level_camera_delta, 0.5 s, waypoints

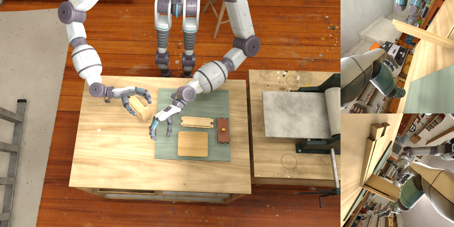R -181 1518 605, 65 -1 -76, 76 -6 65, 82, tips 21 7 153, 30 109 155, 6 110 155. L -74 1543 455, -13 62 -78, 78 54 30, 75, tips 22 -10 153, 30 -106 155, 6 -106 154. Base. Camera 1636, -2 94 35, 100 2 0

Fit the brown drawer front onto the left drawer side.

R472487531500499500501t500500500i500500500m500499499 L500500500500500500501t500500500i500499500m500500500 B500500500
